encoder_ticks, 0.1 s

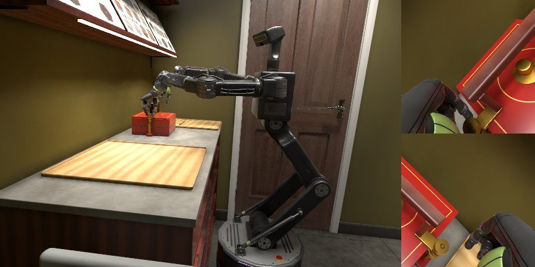R joints 102 36 -99 68 85 -58 25, 666 -216 1032, 0 0 -100, 98 19 0, 22, tips 15 21 124, 16 73 125, 6 43 74, -10 40 66, -21 39 59. L joints 88 16 -80 61 64 -65 33, 674 60 990, 0 0 -100, -97 25 0, 11, tips 16 -29 124, 15 -65 125, 7 -45 63, -10 -42 57, -21 -41 52. Torso joints 405. Base. Camera 289 1425 1196, 7 -97 -22, -100 -8 4
3211,2453,919,2824,3015,1393,2336,22,15,21,124,16,73,125,6,43,74,-10,40,66,-21,39,59,3047,2233,1133,2741,2782,1313,2418,11,16,-29,124,15,-65,125,7,-45,63,-10,-42,57,-21,-41,52,405,0,0,2048

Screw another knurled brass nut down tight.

3211,2453,919,2824,3015,1393,2336,22,15,21,124,16,73,125,6,43,75,-10,41,65,-21,39,59,3039,2239,1150,2729,2819,1330,2326,0,15,-36,123,16,-57,123,7,-45,63,-11,-42,56,-21,-41,52,405,0,0,2048
